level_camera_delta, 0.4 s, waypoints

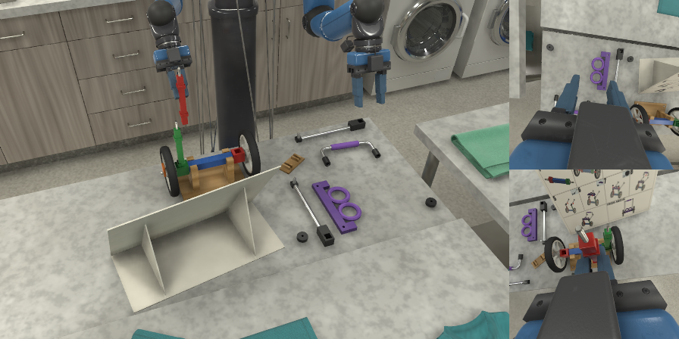R -199 770 1134, 24 71 -66, -94 -1 -35, 15. L 292 723 1037, 10 91 -41, -96 -2 -27, 50. Base. Camera 1062, 0 68 73, 100 0 0

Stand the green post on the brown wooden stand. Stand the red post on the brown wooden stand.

R497500499500500500492 L496499499500500500500 B502521493
